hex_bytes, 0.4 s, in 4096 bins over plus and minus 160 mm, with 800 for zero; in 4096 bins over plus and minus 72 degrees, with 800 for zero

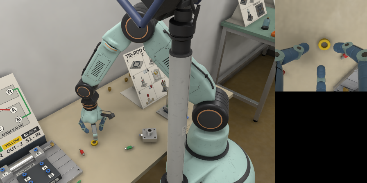R -194 847 816, 1 100 0, -71 1 -71, 52, tips 0 -33 147, 30 17 147, -29 17 147. Base. Camera 916, 0 61 79, 100 0 0

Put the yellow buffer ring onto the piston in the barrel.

7DE86E85E8007FE7EFA2F800800800800800800800800800800800800
